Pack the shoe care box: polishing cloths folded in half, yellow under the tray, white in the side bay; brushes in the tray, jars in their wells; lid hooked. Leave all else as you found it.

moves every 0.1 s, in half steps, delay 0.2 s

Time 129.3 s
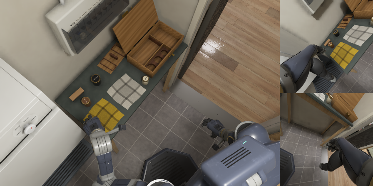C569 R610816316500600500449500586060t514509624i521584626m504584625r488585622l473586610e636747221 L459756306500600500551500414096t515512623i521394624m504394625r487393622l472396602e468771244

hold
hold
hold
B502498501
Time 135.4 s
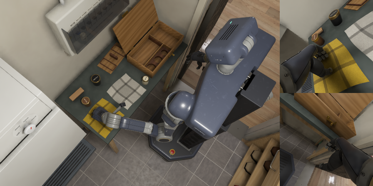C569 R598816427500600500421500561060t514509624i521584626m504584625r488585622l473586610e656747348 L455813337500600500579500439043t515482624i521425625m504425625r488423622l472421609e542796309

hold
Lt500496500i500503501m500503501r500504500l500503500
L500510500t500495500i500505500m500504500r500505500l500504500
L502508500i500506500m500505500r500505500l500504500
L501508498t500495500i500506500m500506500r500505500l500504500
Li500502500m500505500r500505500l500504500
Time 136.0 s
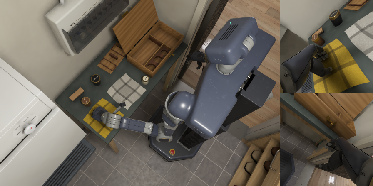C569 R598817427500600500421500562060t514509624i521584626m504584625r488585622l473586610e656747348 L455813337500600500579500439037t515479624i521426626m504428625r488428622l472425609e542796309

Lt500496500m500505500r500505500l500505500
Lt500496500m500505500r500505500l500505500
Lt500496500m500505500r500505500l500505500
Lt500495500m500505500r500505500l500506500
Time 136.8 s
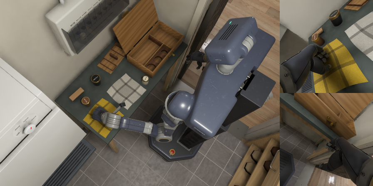C569 R598816427500600500421500561060t514509624i521584626m504584625r488585622l473586610e656747348 L455813337500600500579500439021t515469625i521426626m504440626r488440622l472437609e541796309

Lt500495499m500501499r500505500l500506500
Lt500495500m500501499r500506500l500506500
Lt500495500r500506500l500506500
Lr500506500l500505500
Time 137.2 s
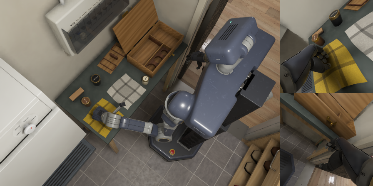C569 R598816427500600500421500562060t514509624i521584626m504584625r488585622l473586610e656747348 L455813337500600500579500438014t515464624i521428626m504442626r488446622l472445610e541796309

L502508500500500498500t500495500
L502506500t500495500
Lt500494500
hold
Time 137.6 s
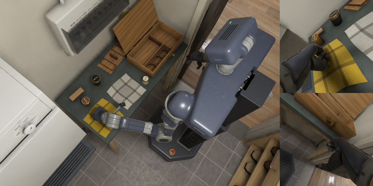C569 R598816427500600500421500561060t514509624i521584626m504584625r488585622l473586610e656747348 L455813337500600500579500438009t515459625i521427626m504442626r487453622l472451610e541796309

Lt500494497i500505499m500503499r500489500l500490500
Lt502479491i500515497m500508497r500491500l500491500
Lt504468483i499522494m501512495
Lt505466478i499523492m501512494
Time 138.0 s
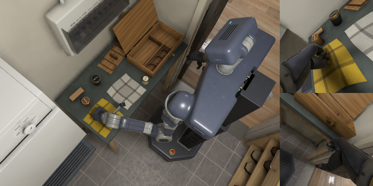C569 R598816427500600500421500561060t514509624i521584626m504584625r488585622l473586610e656747348 L455813337500600500579500438000t516448622i521431625m504445625r487445622l472444610e541796309

Lt498511505i500501501m500500502r500504500l501505500
Li500503501m499500503r500506500l501506500
L502504500m500501502r500506500l500507499
Li500506500m500503501r500506499l500505499
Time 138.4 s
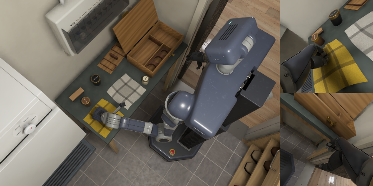C569 R598816427500600500421500561060t514509624i521584626m504584625r488585622l473586610e656747348 L455813337500600500579500439000t516446622i521434626m504451624r487447622l472446610e541796309

Lt499509501i500511499m500492500r500494499l500497500
L502500500t499519501i500503499m500481503r500486500l500485500
L502494500t499523500i500492498m499476501r500477500l500476500
Lt499530500i500478499m500479500r500476500l499478501
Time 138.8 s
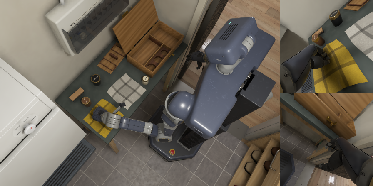C569 R598816427500600500421500562060t514509624i521584626m504584625r488585622l473586610e656747348 L455812337500600500579500439000t517453624i521439626m504449625r487448621l472447609e541796309

L502498500t499530500i500473500m500481499r500476500l500474499
Lt499525500i500479500m500479499r500483501l500482499
Lr500487500l502489498
Ll501496499
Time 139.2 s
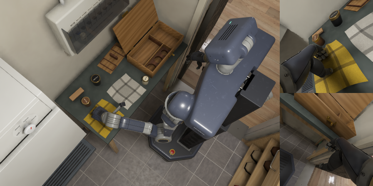C569 R598816427500600500421500561060t514509624i521584626m504584625r488585622l473586610e656747348 L455811337501600499579499438057t515489625i521415625m504420626r487417622l471415610e541795308

Lm500497500r500496499l501497499
hold
Ll500498499
hold
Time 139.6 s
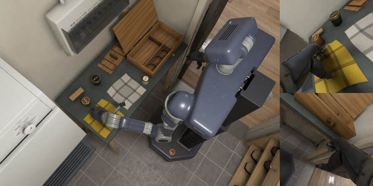C569 R598816427500600500421500561060t514509624i521584626m504584625r488585622l473586610e656747348 L455811337501600499579499438076t515499625i521408625m504408625r487407621l473407608e541795308

hold
L500502500
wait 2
L500506500
L500508500
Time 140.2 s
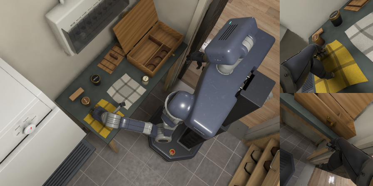C569 R598816427500600500421500561060t514509624i521584626m504584625r488585622l473586610e656747348 L455811337501600499579499438076t515499625i521408625m504408625r487407621l473409608e541795308

L500510500
L500510500
hold
hold
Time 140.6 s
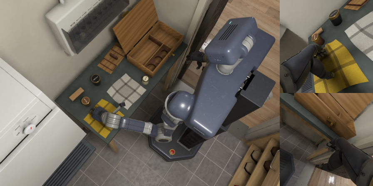C569 R598816427500600500421500561060t514509624i521584626m504584625r488585622l473586610e656747348 L455813337500600499579499438076t515499625i521408625m504408625r487407621l473409608e541796309

Lt500496500i500504500m500504500r500504500l499501500
Lt501493500i500505500m500502500r500507500l499503501
Lt501480500i499512501m500506500r500507500l499503500
L502504500t502468496i499518499m500511499r500506500l500502500
Lt501479497i500514499r500506500l500503499
